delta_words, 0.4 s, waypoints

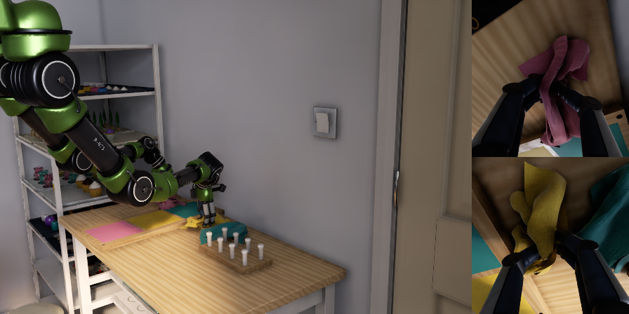R -120 577 1576, 6 100 4, 49 1 -87, 0, tips 0 -5 145, 12 6 146, -12 5 147. L -325 582 1896, -4 100 5, 99 3 10, 0, tips 0 8 144, 12 -5 146, -12 -5 146. Base. Camera 1383, -1 21 98, 100 3 0

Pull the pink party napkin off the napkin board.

R right 4 down 1 near 5 tipaway 0t500531478i500475485m500475485 L left 4 away 5 tipaway 1 cw 1 tipleft 2t500469480i500524485m500525485 B500500500
